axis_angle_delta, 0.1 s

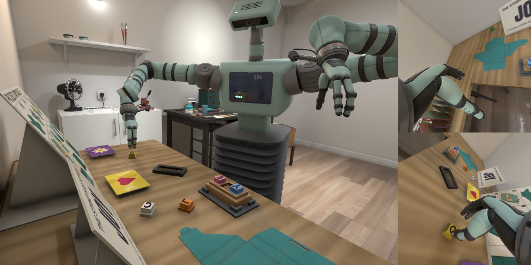R 479 -320 59, 0 1 -100, 68 73 1, 37, tips 13 14 105, 18 64 105, 3 64 106. L 439 290 242, 0 0 -100, -90 -43 0, 81, tips 13 10 103, 18 -89 104, 3 -90 105. Base. Camera 992 272 290, -84 -49 -24, -51 86 3

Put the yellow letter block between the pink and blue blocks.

right position: -0.1 -0.6 -1.2; rotation: -0.87 0.39 -0.31 0.3; gripper: 3.7; thumb: 0.0 -0.1 0.0; middle: 0.0 0.0 0.0
left position: 0.0 0.0 -0.1
base: 0.0 0.0 0.0
